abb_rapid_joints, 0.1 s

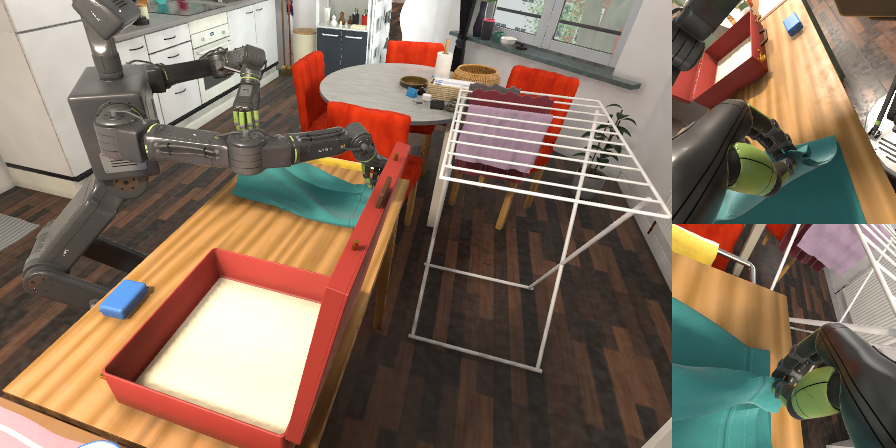R joints 87 30 -88 41 100 -53 -21, 707 -259 86, 0 0 -100, 89 46 0, 0, tips 16 44 122, 21 57 126, 5 53 125, -13 48 122, -28 51 110. L joints 90 27 -73 103 117 -77 -38, 361 -8 202, 0 -1 -100, 42 91 -1, 0, tips 16 -44 122, 22 -57 126, 5 -56 125, -13 -51 122, -28 -53 109. Torso joints 328. Base. Camera 246 -1248 724, 27 76 -59, 95 -31 3
T_ROB_R: MoveAbsJ [87.1,29.7,-87.9,40.6,100.5,-53.0,-21.1], vmax, fine, tool0;
T_ROB_R: g_MoveTo 0.0;
T_ROB_R: Set_thumb [16.1,44.5,121.8];
T_ROB_R: Set_index [20.7,56.8,125.8];
T_ROB_R: Set_middle [5.1,53.4,124.8];
T_ROB_R: Set_ring [-12.5,48.5,121.9];
T_ROB_R: Set_little [-27.6,50.9,109.5];
T_ROB_L: MoveAbsJ [90.4,27.3,-73.1,103.3,117.0,-76.7,-37.7], vmax, fine, tool0;
T_ROB_L: g_MoveTo 0.0;
T_ROB_L: Set_thumb [16.2,-43.5,121.8];
T_ROB_L: Set_index [22.0,-57.2,125.6];
T_ROB_L: Set_middle [4.9,-56.3,125.2];
T_ROB_L: Set_ring [-12.9,-51.1,121.9];
T_ROB_L: Set_little [-27.9,-52.5,109.2];
Set_torso [328.2];
Set_base [0.0,0.0,0.0];

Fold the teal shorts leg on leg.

T_ROB_R: MoveAbsJ [87.0,29.0,-87.8,39.6,100.6,-53.1,-21.4], vmax, fine, tool0;
T_ROB_R: Set_thumb [20.0,73.4,105.0];
T_ROB_R: Set_index [19.5,34.0,115.2];
T_ROB_R: Set_middle [5.1,43.2,119.6];
T_ROB_R: Set_ring [-12.5,48.8,121.8];
T_ROB_R: Set_little [-27.5,50.9,109.5];
T_ROB_L: MoveAbsJ [90.3,27.5,-73.1,103.0,117.1,-76.9,-38.2], vmax, fine, tool0;
T_ROB_L: Set_thumb [19.6,-72.7,105.2];
T_ROB_L: Set_index [19.5,-35.2,115.5];
T_ROB_L: Set_middle [5.0,-45.5,120.0];
T_ROB_L: Set_ring [-12.7,-51.2,121.6];
T_ROB_L: Set_little [-27.8,-52.5,109.2];
Set_base [-0.7,-1.1,0.0];
